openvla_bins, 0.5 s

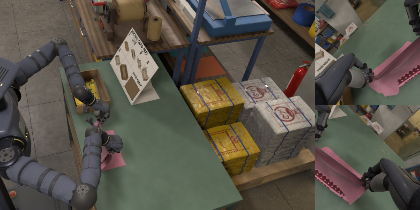R -220 219 1570, -16 68 71, 86 -25 44, 0, tips 16 40 125, 25 51 126, 4 49 125, -10 43 56, -22 42 51. L -293 80 1694, -15 71 69, -96 6 -27, 0, tips 15 -38 125, 26 -48 125, 8 -50 126, -10 -43 56, -22 -42 51. Base. Camera 2270, 11 -69 -72

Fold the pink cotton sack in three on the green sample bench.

127 127 126 126 127 128 1 128 128 128 128 128 128 128 128 128 128 128 128 128 128 128 127 127 126 128 127 129 0 128 128 128 128 128 128 128 128 128 128 128 128 128 128 128 128 128 128
